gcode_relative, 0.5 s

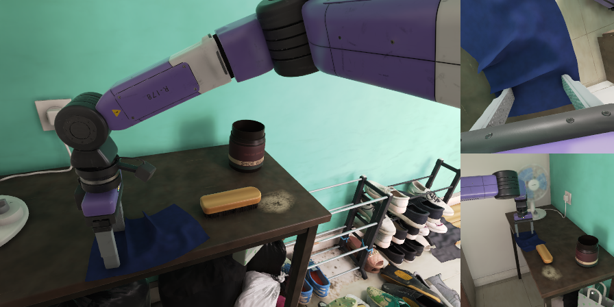R 848 -161 13, 0 0 -100, -59 81 0, 84. Camera 496 119 443, 33 -81 -48, -92 -40 4

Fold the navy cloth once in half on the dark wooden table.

G91 G1 X1.2 Y9.0 Z-0.1 A-0.2 B-0.1 C-20.3 S84.4
